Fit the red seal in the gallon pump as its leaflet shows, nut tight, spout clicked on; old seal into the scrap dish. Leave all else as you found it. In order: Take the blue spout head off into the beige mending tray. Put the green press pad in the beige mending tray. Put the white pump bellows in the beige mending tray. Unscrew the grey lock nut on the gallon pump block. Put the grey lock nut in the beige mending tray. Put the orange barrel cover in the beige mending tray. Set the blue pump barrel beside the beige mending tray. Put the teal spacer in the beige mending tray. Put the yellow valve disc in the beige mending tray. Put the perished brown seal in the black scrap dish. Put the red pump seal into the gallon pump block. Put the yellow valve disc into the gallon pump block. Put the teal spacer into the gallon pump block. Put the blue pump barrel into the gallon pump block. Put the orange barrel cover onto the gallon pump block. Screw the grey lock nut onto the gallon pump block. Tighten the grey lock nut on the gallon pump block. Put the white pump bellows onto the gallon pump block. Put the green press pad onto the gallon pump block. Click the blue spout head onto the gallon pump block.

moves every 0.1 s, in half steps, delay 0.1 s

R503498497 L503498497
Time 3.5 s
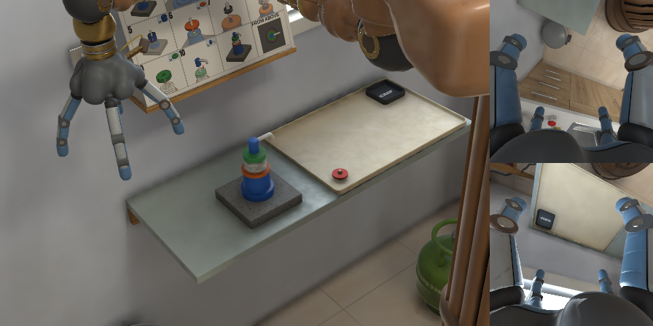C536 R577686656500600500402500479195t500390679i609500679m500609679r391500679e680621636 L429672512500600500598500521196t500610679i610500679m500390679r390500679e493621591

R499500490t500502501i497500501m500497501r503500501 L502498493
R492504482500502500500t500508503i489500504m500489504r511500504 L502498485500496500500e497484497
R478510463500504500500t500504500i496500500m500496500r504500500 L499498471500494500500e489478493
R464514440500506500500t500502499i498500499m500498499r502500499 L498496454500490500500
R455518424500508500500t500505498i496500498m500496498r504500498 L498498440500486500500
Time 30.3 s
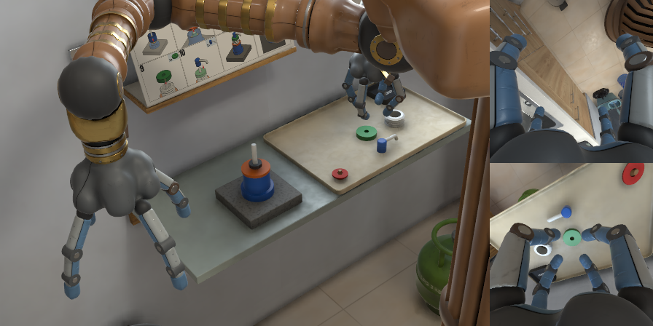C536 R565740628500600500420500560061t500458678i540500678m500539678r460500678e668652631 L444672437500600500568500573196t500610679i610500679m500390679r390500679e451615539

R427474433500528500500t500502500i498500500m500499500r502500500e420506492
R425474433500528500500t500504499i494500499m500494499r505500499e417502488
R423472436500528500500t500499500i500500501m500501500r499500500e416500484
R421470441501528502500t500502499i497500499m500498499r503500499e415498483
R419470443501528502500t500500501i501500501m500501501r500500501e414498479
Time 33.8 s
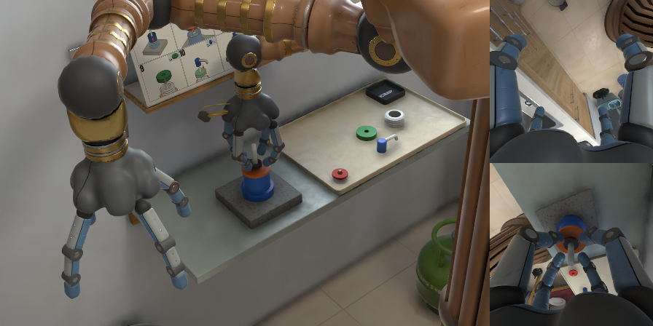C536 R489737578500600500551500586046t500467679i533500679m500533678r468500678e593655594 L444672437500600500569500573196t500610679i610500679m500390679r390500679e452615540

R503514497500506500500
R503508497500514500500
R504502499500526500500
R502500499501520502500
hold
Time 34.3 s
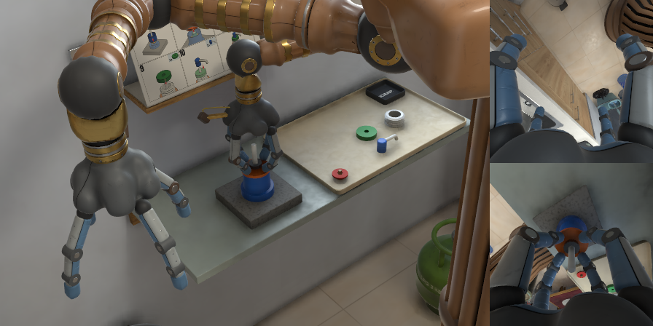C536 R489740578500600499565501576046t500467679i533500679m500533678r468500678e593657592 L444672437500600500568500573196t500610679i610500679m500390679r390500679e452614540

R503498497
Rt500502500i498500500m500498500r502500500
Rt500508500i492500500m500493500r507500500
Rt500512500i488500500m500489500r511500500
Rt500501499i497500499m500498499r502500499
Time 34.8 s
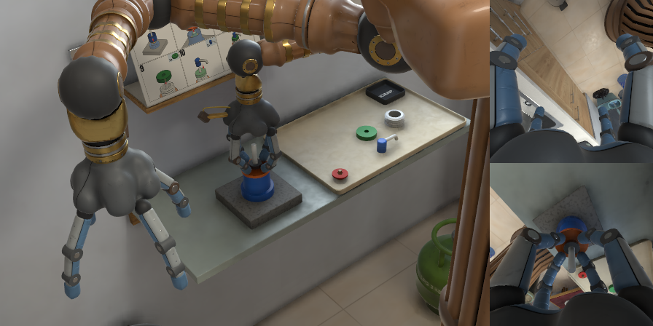C536 R489740578499600500565501576032t500475679i526500679m500527679r473500679e593657593 L444672437500600500568500573196t500610679i610500679m500390679r390500679e452614540

Rt500507497i489500495m500489495r511500495
Rt500513493i480500489m500480490r520500490
Rt500518491i474500486m500474487r525500487
Rt500513493i479500489m500479489r520500489
Rt500514493i478500488m500479488r521500488
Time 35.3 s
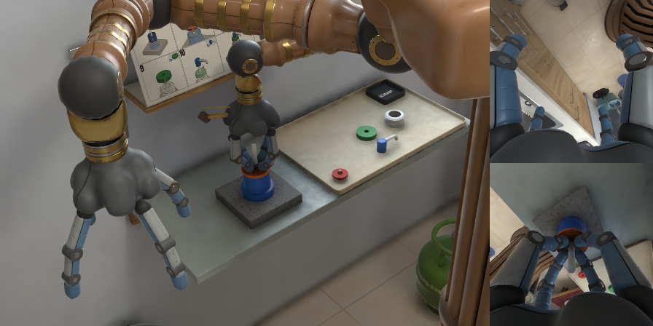C536 R489740578500600500565501576024t500479677i522500677m500522677r478500677e593657593 L444672437500600500568500573196t500610679i610500679m500390679r390500679e452614540

Rt500515492i476501486m500476486r523500487
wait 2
R503496497500460500500e488480495
R504496499500420500500e487474498
R504496499500408500500e489482497
R504496499500406500500e491490497
R504496499500406500500e492490494
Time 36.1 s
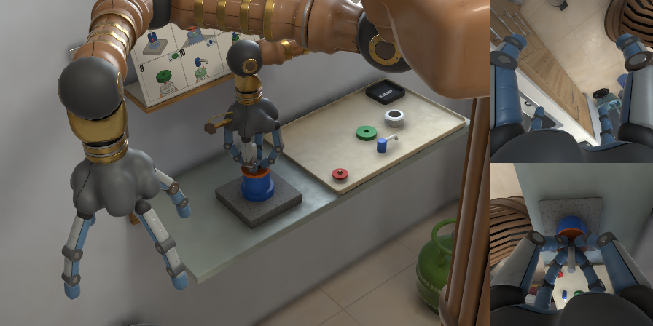C536 R490740578500600500513500599024t500479677i521501677m499522677r478499677e592654593 L444672437500600500568500573196t500610679i610500679m500390679r390500679e452614540

R504496499500406500500i477499486m502476486r524502486e491490492
R501496497500408500500e491492492
R501496497500408500500e492492494
R502496499500406500500e492492494
R502496499500406500500e491492492
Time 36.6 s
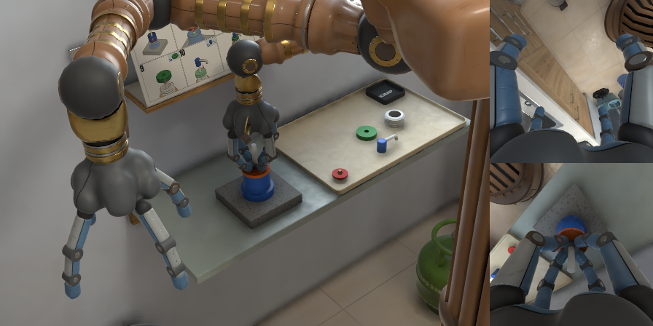C536 R490740578500600500424501564024t500479677i521500677m499522677r478499677e591651594 L444672437500600500568500573196t500610679i610500679m500390679r390500679e452615540

R501496497500408500500e493492492
R501496497500408500500e491492492
R501496497500406500500e491492492
R501496497500406500500e493494492
R501496497500408500500e493494492
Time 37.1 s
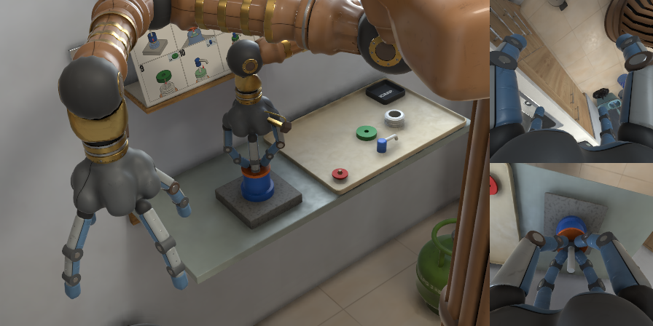C536 R489740578501600500402501480024t500479677i521500677m499522677r478499677e591649594 L444672437500600500569500573196t500610679i610500679m500390679r390500679e452614540

R501496497500408500500i477499486m503477486r524503486e494494494
R501496497500406500500e494496494
R501496497498406501500e494496494
R503496497498406501500e493494492
R503496497500406500500e493496492
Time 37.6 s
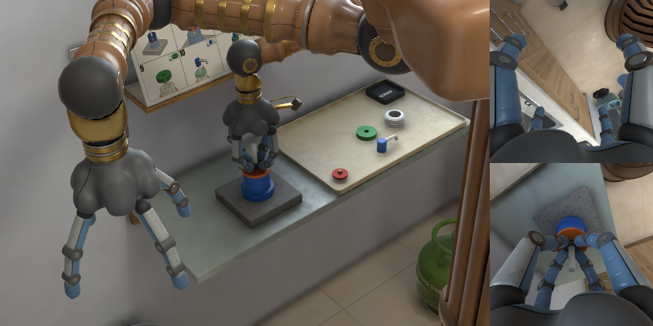C536 R489740578500600500456500410024t500479677i522500677m500522677r478500677e591647595 L444672438500600500568500573196t500610679i610500679m500390679r390500679e452614540

R503496495501408502500e491496492
R503496497501408502500e494496494
R503496497500412500500t500512493i482500490m501482490r518502490e491498492
R503496497500442500500t500504498i494500497m500494497r506501497e491500492
R503496497500476500500t500499500i501500500m500501500r499500500
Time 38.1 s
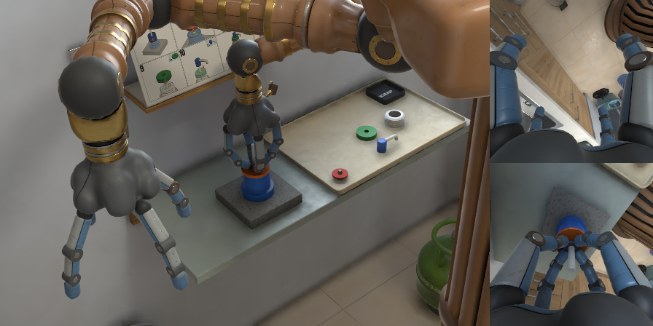C536 R489740578500600500529500404024t500478678i522499678m500522677r478500677e590646595 L444672437500600500568500573196t500610679i610500679m500390679r390500679e452614540

Rt500499500i501500500m500501500r499500500
R503498497500506500500t500498500i501500500m500501500r499500500
R501498497500540500500t500498499i502500499m500502499r498500499
R501498497500576500500t500495500i505500500m500505500r495500500
R504498499500592500500t500494500i506501500m500506501r494500501e496504493
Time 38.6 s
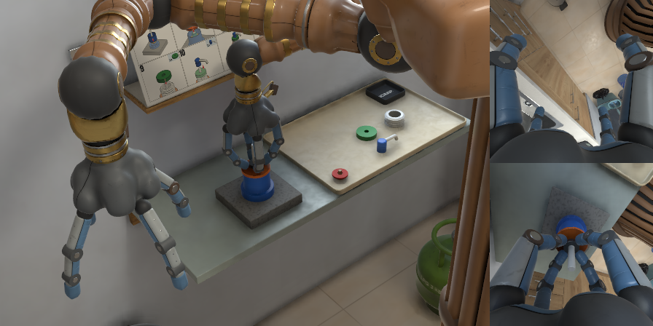C536 R489739577500600500505500400033t500473678i527499678m500526677r475500677e590647594 L444672437500600500568500573196t500610679i610500679m500390679r390500679e452614540

R504498499500594500500t500495501i506501501e496502495
R504498499500592500500i503501501m500503501r497500501e496506493
R504498499500592500500e497518490
R502498499500594500500e503546484
R503500497500594500500e507572475
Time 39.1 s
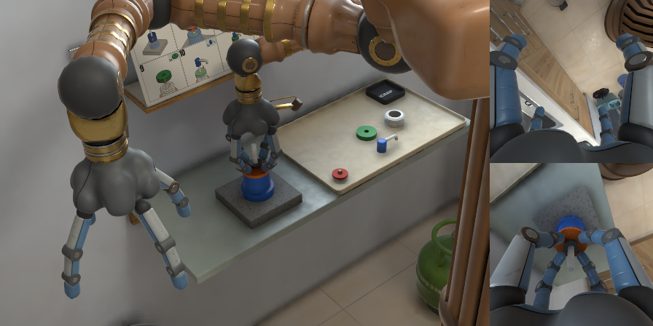C536 R489739578500600500431500428042t500469679i532500679m500530678r470500678e591648595 L444672437500600500568500573196t500610679i610500679m500390679r390500679e452614540

R504500499502592499500r499500500e504562474
R504500499502592499500e498536480
R504500499502594499500e495518485
R502498499500594500500e495512485
R501498497501592502500e495512485
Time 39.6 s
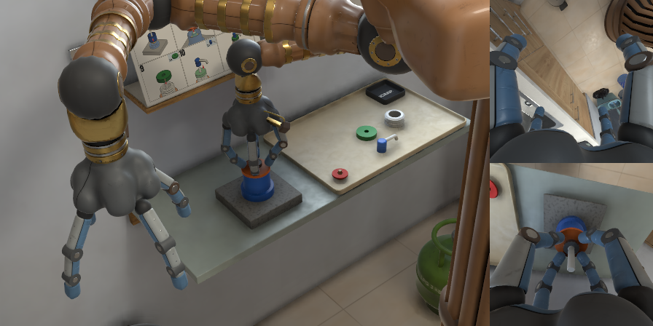C536 R489740578501600499402501519042t500469679i532500679m500530679r469500678e593662591 L444672437500600500568500573196t500610679i610500679m500390679r390500679e452614540

R503498497503592501500e496510487
R504498499500592500500e494512487
R504500499500594500500e493512485
R502498499500594500500e493512485
R501498497500592500500e493512485
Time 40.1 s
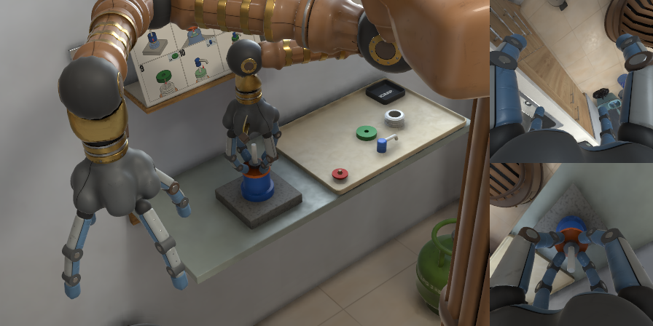C536 R489740578500600499455501589042t500469679i532500679m500530679r469500678e594666588 L444672437500600500568500573196t500610679i610500679m500390679r390500679e452614540

R504500499500594500500e495512485
R503498497503596501500e495512485
R503496497502596499500e495512483
R503498497500596500500e495514483
R502498499501586502500t500503500i496500500m500497500r503500500e495510485
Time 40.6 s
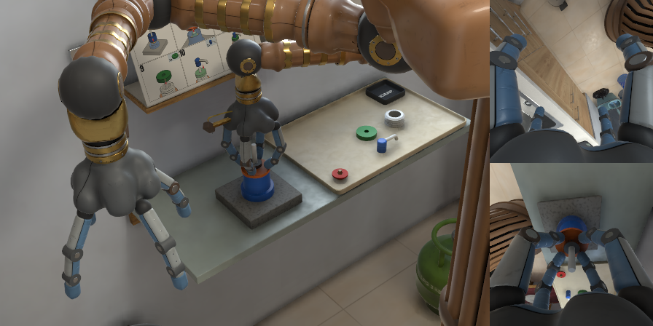C536 R489740577500600499544501590042t500469679i532500679m500530679r469500678e594670585 L444672437500600500568500573196t500610679i610500679m500390679r390500679e452615540

R504498499500552500500t500509500i490500500m500491500r509500500e494504487
R504500499502520499500t500501499i497500499m500498499r502500499e493500492
Rt500506497i490500495m500490496r510500496
Rt500512494i482500490m500482491r518500491
R503496497t500518492i475500487m500474487r525500487
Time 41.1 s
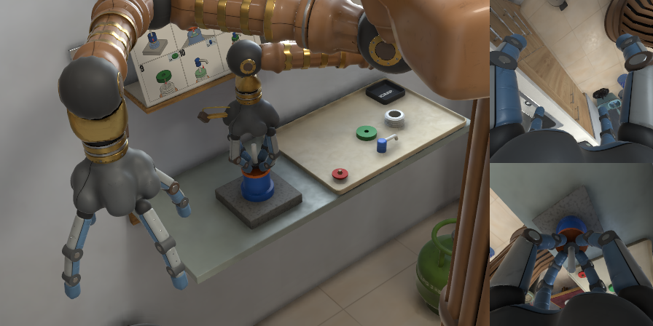C536 R489740578500600500565500576027t500477677i523500677m500523677r476499677e594672585 L444672437500600500568500573196t500610679i610500679m500390679r390500679e452615540

Ri476500487m500476487
Rr523501487
Rm499476486
R503496497498470501500e493482504
R503496497498428501500e492474509
R503496497500408500500e492476507
